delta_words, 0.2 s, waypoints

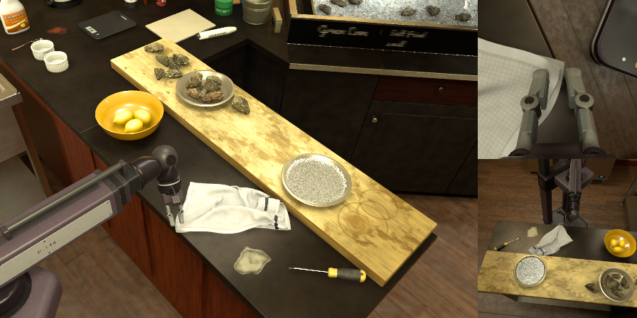R -113 1093 788, 19 87 -46, -93 0 -38, 15. Camera 1093, 5 72 69, 100 -6 0

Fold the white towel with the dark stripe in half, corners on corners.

R right 6 up 17 away 6 tipnear 8 ccw 3 tipright 3 open 11
